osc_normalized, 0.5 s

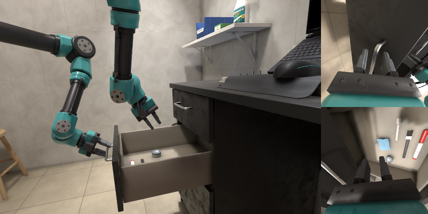R 649 11 222, 47 -16 -87, -82 30 -49, 26. L 485 168 106, 79 -33 -51, 48 -19 86, 34. Camera 273 -581 428, 56 80 -20, 81 -58 -6

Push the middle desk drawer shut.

[-0.277, -0.325, 0.410, -0.019, -0.059, -0.063, 0.44, 0.020, -0.010, -0.011, -0.004, -0.017, -0.001, 1.00]
